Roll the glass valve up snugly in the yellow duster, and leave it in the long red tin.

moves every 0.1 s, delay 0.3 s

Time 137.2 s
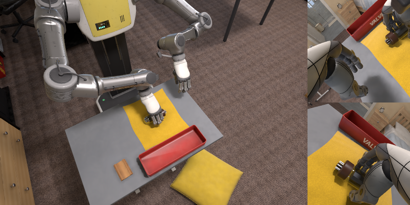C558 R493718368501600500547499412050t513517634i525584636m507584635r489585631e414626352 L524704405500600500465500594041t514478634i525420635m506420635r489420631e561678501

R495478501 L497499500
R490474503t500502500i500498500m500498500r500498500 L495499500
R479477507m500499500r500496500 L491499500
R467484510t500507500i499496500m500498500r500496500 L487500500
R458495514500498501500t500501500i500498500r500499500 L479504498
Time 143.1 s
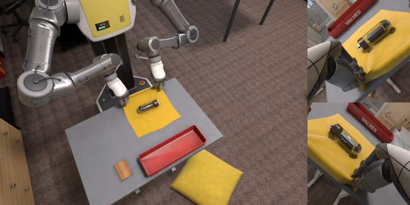C558 R452715392500600500560500420000t517541635i525553635m506553636r489551632e392627347 L495716414500600500465500594000t517459635i524447635m506447636r489448632e544695498

Rt503522492 Lt502480493
R500500502t503522492 Lt502480493
Rt503522492 Lt502480493
Rt503522492 Lt502480493
Rt503522492 Lt502480493
Rt503522492 Lt502480493
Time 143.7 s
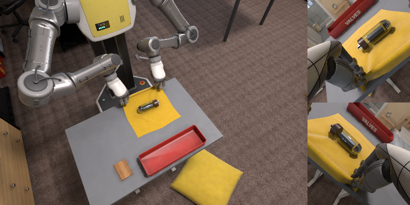C558 R452715392500600500560500420000t517541635i525553635m506553636r489551632e393627347 L495716414500600500465500594000t517459635i524447635m506447636r489448632e544695498

R500498498t503522492 L500498499t502480492
R502496495t503522492 L502496496t502480492
R506492489t503522492 L505492491t502480492
R511487482t503522492 L508487485t502480493
R514485476t503522492 L511484480t502480493
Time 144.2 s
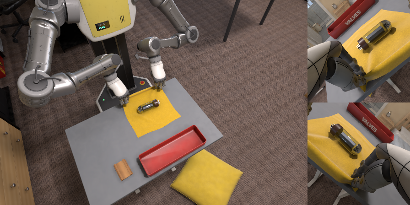C558 R452715391500600500560500420000t517541635i525553635m506553636r489551632e393627347 L495715414500600500465500594000t517459635i524447635m506447636r489448632e544695498

R515485473t503522492 L513484477t502480493e511489477
R516487471t503522492 L515487475t502480493e511488478
R516490472t503522492 L516490474t502480493e509489481
R516495473t503522492 L516495474t502480493e507491484
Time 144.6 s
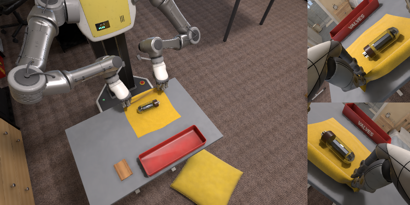C558 R456710383500600500560500420000t517541635i525553635m506553636r489551632e390620347 L499710407500600500465500594000t517459635i524447635m506447636r489448632e545693492

R515500474t503522492 L515500475t502480492e506492487
R513504476t503522492 L514504477t502480492
R512508479t503522492 L513508479t502480492
R510511482t503522492 L510511483t502480493
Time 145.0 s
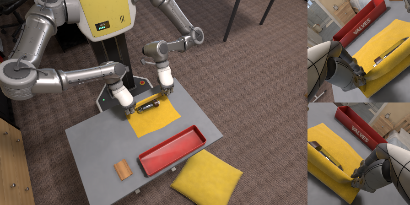C558 R463707371499600500560501420000t517541635i525553635m506553636r489551632e388613346 L505707395500600501465499594000t517459635i524447635m506447636r489448632e549689483

R508513486t503522492 L509513486t502480493
R506515490t503522492 L506515490t502480493
R504516494t503522492 L504516494t502480493
R502513497t503522492 L502514497t502480493
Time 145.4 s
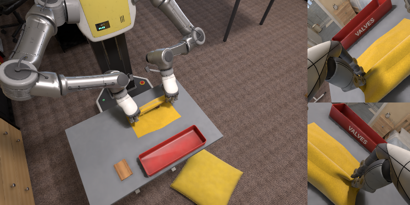C558 R468711362499600500560501420000t517541635i525553635m506553636r489551632e388613346 L510711387500600501465499594000t517459635i524447635m506447636r489448632e550687480

R501509498t503522492 L501510499t502480493
R500505499t502520493i497491496m500495497r500502500 L500505500t502482494i498509497m500505497r500499500
Rt501510496i499500499m500502498r500507500 Lt501491497i500499500m500498498r500493500
Rt500499499i500508500m500510500r500513500 Lt500501499i501491500m501490499r500489500
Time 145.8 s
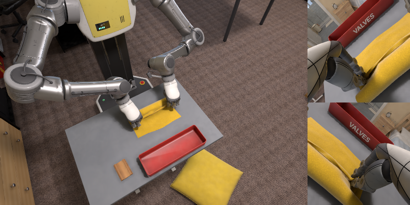C558 R469717359500600500560501420000t517541635i525553635m506553636r489551632e389618346 L512717384500600501465499594000t517459635i524447635m506447636r489448632e549688480

Rt499494499i500514501m500512500r500510500 Lt499505499i501487500m500489499r500493499
Rt499492500i500512500m500511500r500509500 Lt499507500i500487499m500489500r500491500
Ri500507500m500505500 Li500492499m500495500
Ri500500499m500501500 Lt500502500i500498500
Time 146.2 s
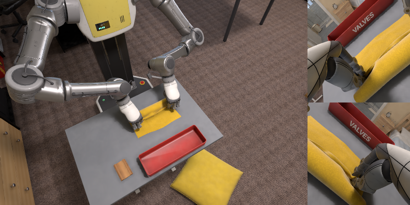C558 R469719359500600500560500420000t517542634i525558635m506559635r489560631e389619346 L512718383500600500465500594000t517458634i525443636m506441635r489441631e548689481

hold
Ri500499500
hold
Lt500497500r500503500
Rt500501500 Lt501493498i499503499m500502499r500505500
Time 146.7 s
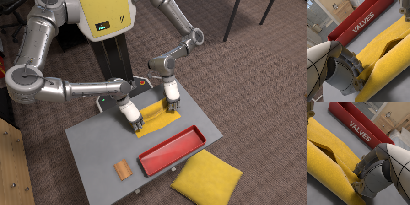C558 R469718359500600500560500420015t516535634i525566635m507566635r489566632e389619346 L512718384500600500465500594014t516465634i525434635m507434635r489434631e548689481

Lt501492498
Lt500495498
Lt500499500
R500499501 Lt499500500
Lt499501500
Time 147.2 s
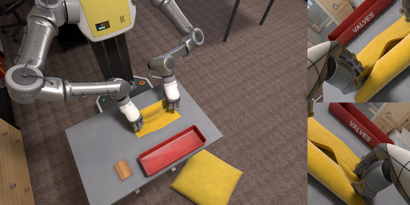C558 R469718359500600500560500420014t516536634i525566635m507566635r489566632e389619346 L512718384500600500465500594005t517458632i524436634m507436634r489438631e548689481

Lt499501500
Lt499502501i500499501m500500501
hold
R500498500t500498500i500501500m500502500r500502500
R500495500t499494500i500505500m500505500r500505500 L500495500t499505500i501495500m500495500r500495501
R500490500t499491500i500508500m500508500r500508500 L500490500t497515501i501487501m500487501r500486501
R499482499t498490500i500511500m500510500r500510500 L499483499t497521501i501482500m500485500r500483500e505493492
R499477497t498489500i500511500m500511500r500511500 L498478499499499499500i500486500m500486500e505493490
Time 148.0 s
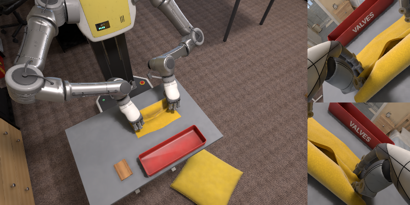C558 R470718359500600500560500420015t516535634i525566635m507567635r489567632e389619346 L512718384500600500465500594008t517460633i524436635m507436635r489439631e548689481

R497476494t498490500i500510500m500510500r500510500 L493478500496498498500t498510500r500490499
R494478490 L487482501492498496500r500493500
R489482485 L481490502489498494500r500495500
R487486482 L476496503486497492500
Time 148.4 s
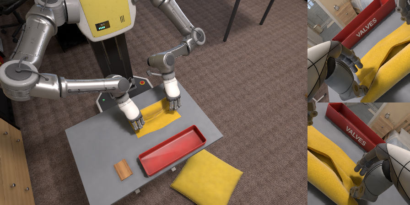C558 R469711358500600500560500420040t514523634i525579635m507579635r489580632e388614346 L511711383501600499464501593045t514480634i525418635m507419635r489422632e550687478

R485489480 L473499503485496492500
R485489480 L472499503484496492500
R486489480 L472500503484496492500e478516503
R486489480 L473501503484496492500e479514502
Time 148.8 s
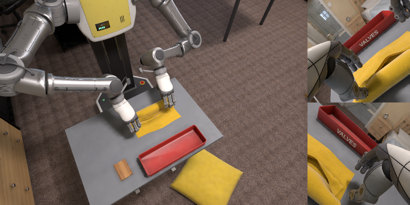C558 R465704351500600500560500420049t513518634i525584635m507584635r489584632e381607346 L504707383509598481462521590049t513482634i525417635m507417635r489416632e545691479

R486489481 L474501503485496492500e480513501
R488490483 L476500503486497493500
R491492488 L482500503490498495500
R494495493e496493502 L488501502494499497500
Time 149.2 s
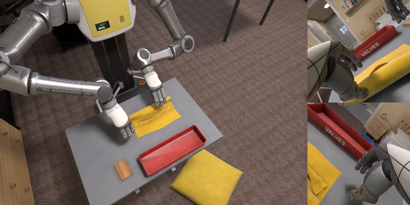C558 R459700343500600500560500420050t513518634i525584635m507584635r489584632e373602348 L493707383521590461460544580049t513482634i525417635m507417635r489416632e536698480

R497497497e500496501 L494501501497499498500
hold
hold
hold
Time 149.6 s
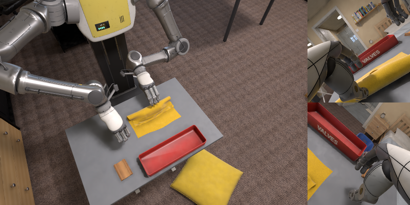C558 R455698338500600500560500420050t513518634i525584635m507584635r489584632e367599349 L486707384527582450461557572049t513482634i525417635m507417635r489416632e529702481

L500499502
hold
R501499502
hold
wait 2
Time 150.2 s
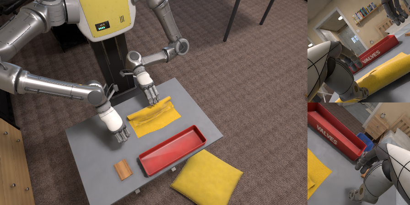C558 R455697338500600500560500420050t513518634i525584635m507584635r489584632e367598349 L486706384528582450461557572049t513482634i525417635m507417635r489416632e528702481

Lt500497500i500495500m500499500
Lt504477500i501478499m500486503r500495500
Lt509448492i503455490m500458500r499481500
Lt514428476i504440474m499435487r495449490
Lt513436468i503452472m498437474r494444483
Lt509459472i501475481m498460476r494452476
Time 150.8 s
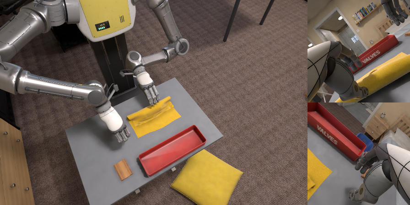C558 R455697338500600500560500420050t513518634i525584635m507584635r489584632e367598349 L486707384528582450461557572049t514477635i525410636m507413636r489415632e529702481

Lt504483485i500491490
Lm500495494r498489489
Lt501498498m500498497r499497496
Rt500498500i500503500m500503500r500503500 L501507500m500499498r499498497
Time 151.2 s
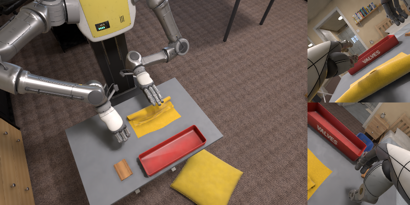C558 R455697338500600500560500420050t513518634i525584635m507584635r489584632e367598349 L486706384528582450461557572041t529402607i529348608m505340616r483354616e529702481

Rt499494500i500506500m500506500r500506500 L502520500499500501500r500499499
Rt499491500i500509500m500509500r500509500 L502531500e503500511
Ri500507500m500507500r500507500 L502536501499501500500e503499510
L501532500e501500507
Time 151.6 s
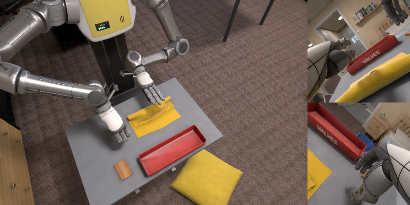C558 R455697338500600500560500420050t513518634i525584635m507584635r489585632e368598349 L487707384528582450461557572039t530396602i529345604m505334610r481344606e529702481

L501523500e500501504
L503512495500500501500
L509504486
L514500477
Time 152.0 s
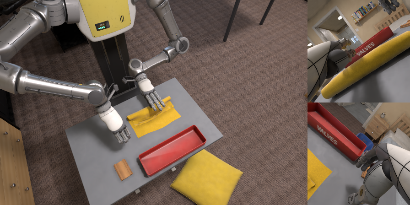C558 R455697338500600500560500420067t512509634i525593635m507593635r489593632e368598349 L487721383528581449461558572039t530395601i529345604m505335610r481343605e529703485

L517499473e508492481
L518499471t499502502e508491480
L518499470e507490480
L518499470e506491480
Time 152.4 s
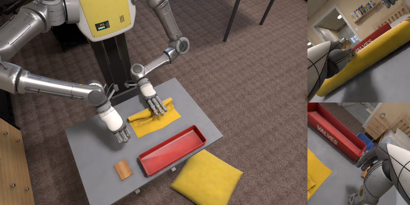C558 R455697338500600500560500420068t512509634i525593635m507593635r489594632e368598349 L490724378527582449461558572037t531394599i529345604m505335610r481343605e530702483

L518500471t499503504e505491481
L518500472e504491482
L518501474t499504504e503492483
L513498480e503493486
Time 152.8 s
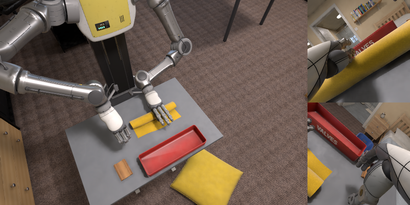C558 R455697338500600500560500420068t512509634i525593635m507593635r489594632e368598349 L497724365527582449461557572037t531394599i529345604m505335610r481343605e532698474

L507493490
L499489504
L491487517t500499500
L484492528t500498499
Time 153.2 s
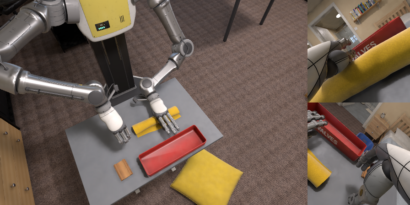C558 R455698338500600500560500420068t512509634i525593635m507593635r489594632e368598349 L503724353527582450460557572040t530396601i529345604m505335610r481343605e533695467

L480500535e496509519
L483506530t500498498e496508516
L490511517
L499511502
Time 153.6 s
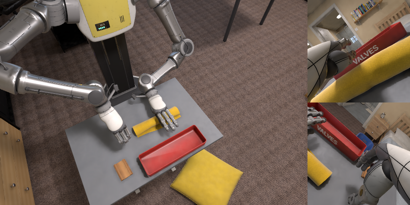C558 R455697338500600500560500420068t512509634i525593635m507593635r489594632e367598349 L500720359527582449461557572040t530397603i529345604m505335610r481343605e533696471

L506506490
L511501482
L515500476e505491482
L518500472
